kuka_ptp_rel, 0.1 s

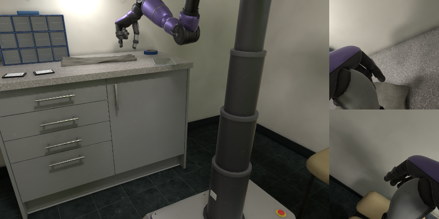R joints 69 5 -66 109 34 -114 77, 660 79 1328, 0 0 -100, 100 0 0, 168, tips 26 -18 216, 37 182 218, 7 183 219, -22 184 213, -49 181 180. L joints 4 14 97 105 -25 -85 15, -93 1047 1004, -13 -8 -99, 51 -86 0, 63, tips 26 -20 218, 26 -143 220, 11 -76 130, -17 -70 115, -37 -68 104. Torso joints 759. Camera -663 -636 1231, 43 82 -39, 89 -46 0

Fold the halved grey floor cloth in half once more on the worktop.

L: PTP_REL {A1 -0.04, A2 0.99, A3 -1.91, A4 -2.18, A5 -3.40, A6 -1.18, A7 0.47}
L: GRIP(62.6)
